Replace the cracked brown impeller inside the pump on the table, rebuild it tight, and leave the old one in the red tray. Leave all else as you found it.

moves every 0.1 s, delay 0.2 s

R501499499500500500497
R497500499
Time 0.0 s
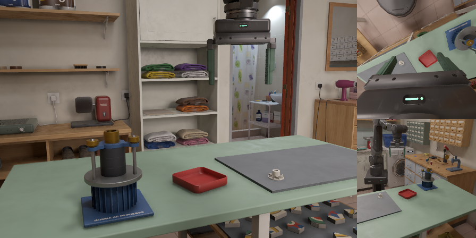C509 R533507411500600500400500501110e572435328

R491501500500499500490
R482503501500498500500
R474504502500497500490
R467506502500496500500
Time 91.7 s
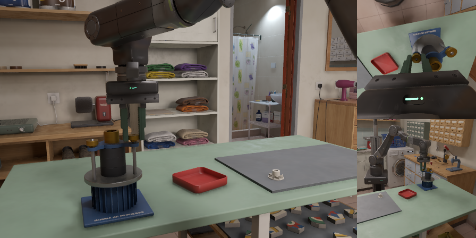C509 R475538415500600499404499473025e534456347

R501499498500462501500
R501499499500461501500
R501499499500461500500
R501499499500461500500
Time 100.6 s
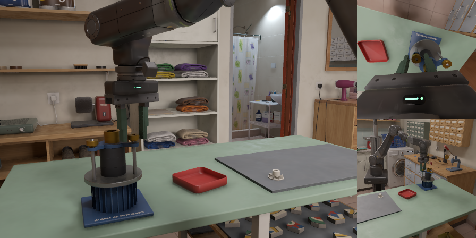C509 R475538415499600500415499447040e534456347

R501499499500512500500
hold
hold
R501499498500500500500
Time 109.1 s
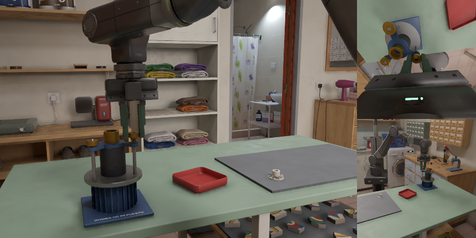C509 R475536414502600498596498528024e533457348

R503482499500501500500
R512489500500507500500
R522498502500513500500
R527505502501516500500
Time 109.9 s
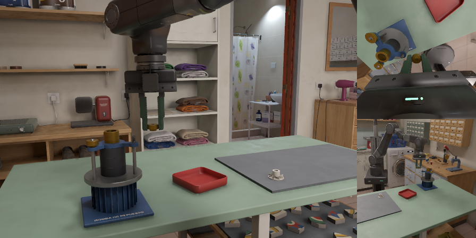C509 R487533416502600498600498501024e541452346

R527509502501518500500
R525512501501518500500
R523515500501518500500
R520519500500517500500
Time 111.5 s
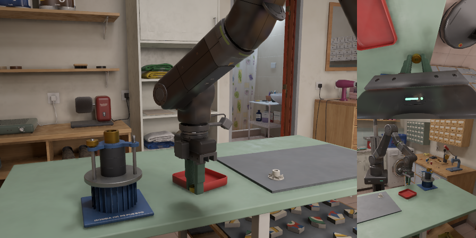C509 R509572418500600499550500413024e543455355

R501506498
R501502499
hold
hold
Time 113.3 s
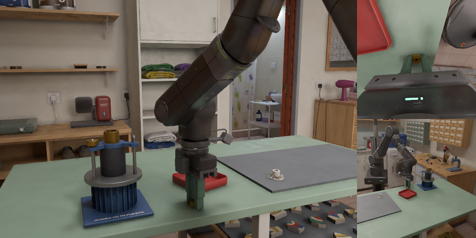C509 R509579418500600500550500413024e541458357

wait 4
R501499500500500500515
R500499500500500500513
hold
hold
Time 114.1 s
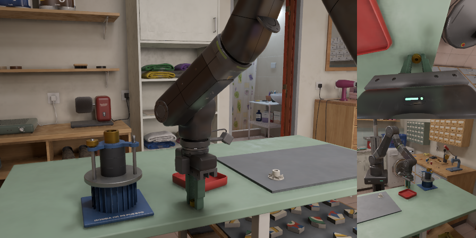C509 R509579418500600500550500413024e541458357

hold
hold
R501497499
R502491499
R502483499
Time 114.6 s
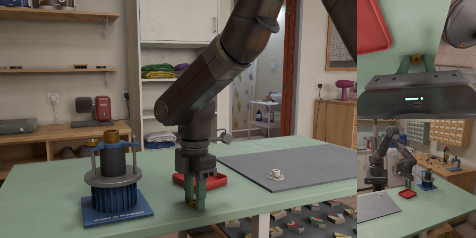C509 R509579418500600500550500413037e541458357

R501473499
R500466500500503500500
R500460500500509500500
R500456500500514500500
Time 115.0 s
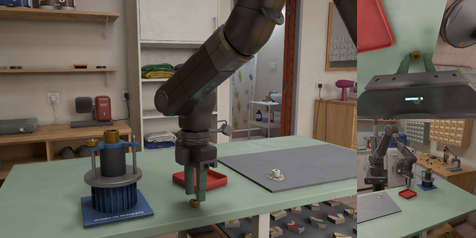C509 R509572418499600500550500413037e544455355

R501454499500516500500
R501454499500516500500
R500453498500516500500
R497453497500516499500
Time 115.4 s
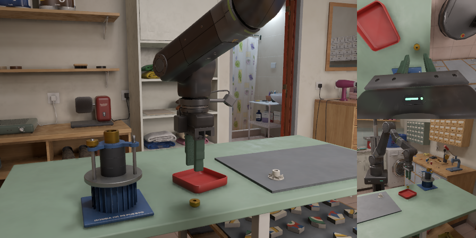C509 R509551418499600500529500404037e551447346

R489455497500516499500
R479461496500516500500
R469473494500516500500
R461485491500516500500
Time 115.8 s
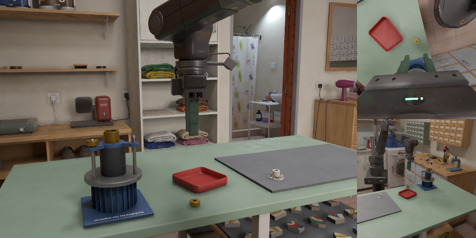C509 R505530417500600500505500400037e552445342

R455494489500516500500
R454499489500516501500
R455500491500516501500
R455499492500516501500
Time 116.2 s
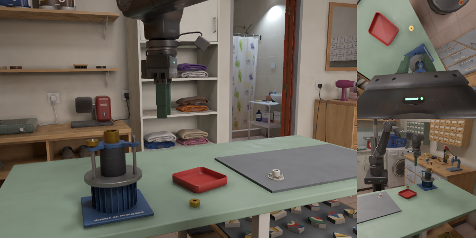C509 R487525413501600500480501402037e542449342

R455499491500516500500
R457500491500515500500
R460502491500512501500
R467506492500508501500
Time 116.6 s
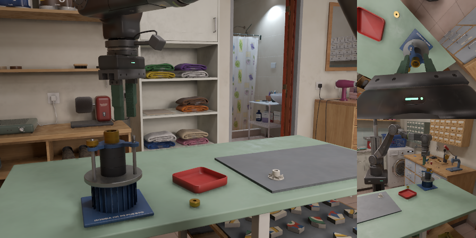C509 R466525410501600500456501410037e529458344

R480513494500504501500
R491517497
R498514498
R500509498
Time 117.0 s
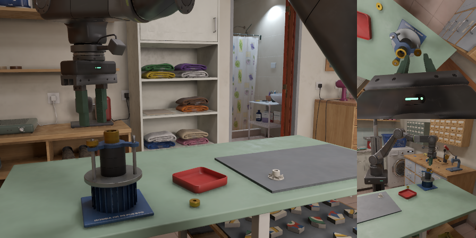C509 R454529407500600500446500416037e522464345

R501503499500500500500
hold
hold
R501503499500500500503
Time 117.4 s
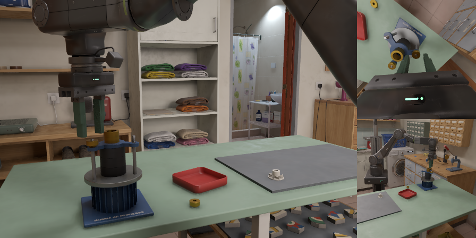C509 R453533407500600500447500415037e522464345

R501506500
R501508500
R501508499
R501508499500500501503
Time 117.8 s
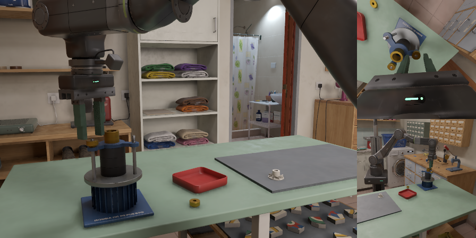C509 R453535407500600500446500416037e522465345

R501507500500499501503
R502504500500500500503
R501501499500500500496
R501499499
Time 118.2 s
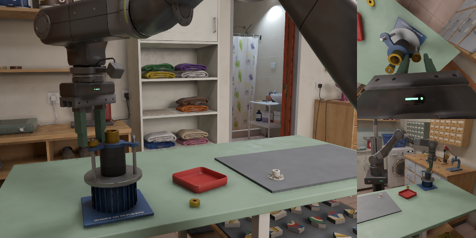C509 R453539407500600500447500415040e521465346

hold
hold
hold
hold
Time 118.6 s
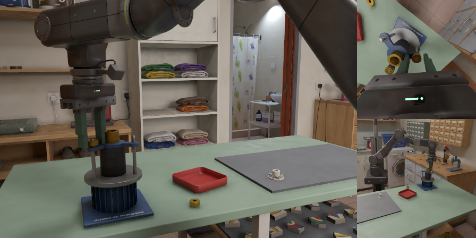C509 R453539407500600500447500415036e522465346

R501499499500500500496
hold
R501499498500500500468
hold
hold
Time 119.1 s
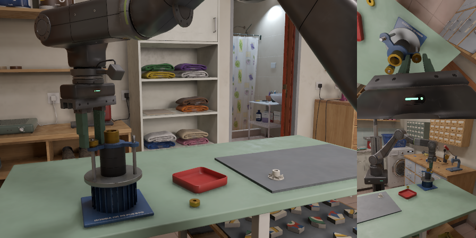C509 R453539407500600500447500415025e521465346

hold
R501499499500499500500
R501499499500498500500
R501499499500496500500
R502498499500496500500
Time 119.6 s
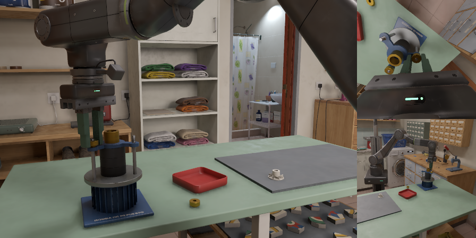C509 R453539407500600500448500415025e521465346

R502498499500497500500
hold
hold
R502498499500500500506
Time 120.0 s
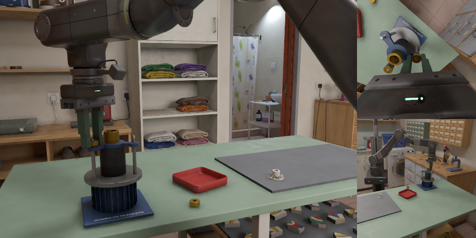C509 R453539407500600500452500412025e522465346

hold
R501498499
hold
hold
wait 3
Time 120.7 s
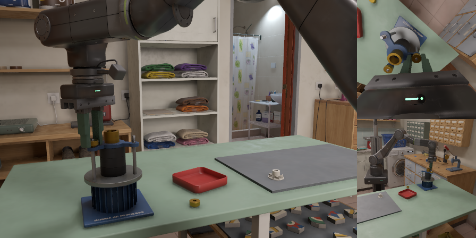C509 R453539407500600500452500412025e522465346

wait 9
R501498499500496500500
R501498499500490500500
R501498499500486500500
R501498499500485500500
R501498499500485500500
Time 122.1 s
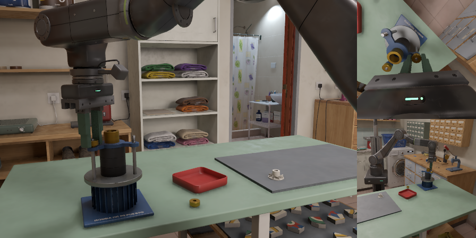C509 R453539407500600500463500407025e521465346

R501498499500485500500
R501498499500485500500
R501498499500485500500
R501498499500485500500
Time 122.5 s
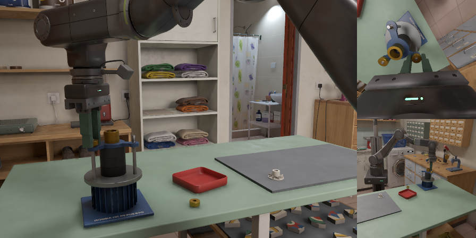C509 R453539407500600500483500401025e521465346

R501498499500485500500
R501498500500485500500
R502498500500485500500
R502498499500485500500
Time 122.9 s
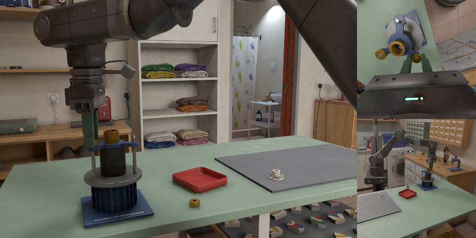C509 R453539407500600500506500400025e521465346

R502498499500485500500
R502498499500485500500
R501498499500485500500
R501498499500485500500
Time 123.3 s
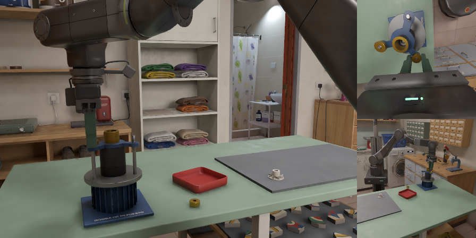C509 R453539407500600500530500404025e522465345

R501498499500486500500
R501498499500489500500
hold
hold
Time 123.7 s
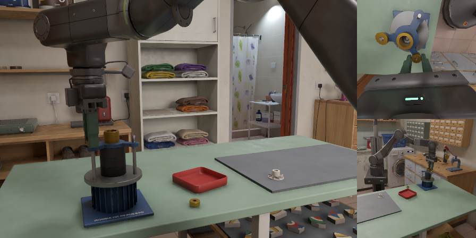C509 R453539407500600500551500414025e521465345

R501498500500497500500
R501498500500485500500
R501498499500473500500
R502498499500467500500
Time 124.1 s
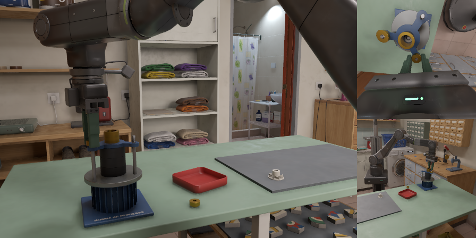C509 R453539407500600500560500420025e521465345

R502498499500466500500
R502498499500467500500
R502498499500467500500
R501498499500466500500
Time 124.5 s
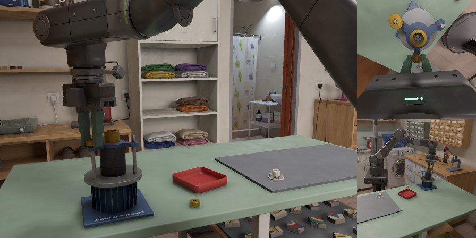C509 R453539406500600500592500460025e522465345

R501498499500466500500
R501498499500466500500
R501498499500466500500
R501498499500466500500
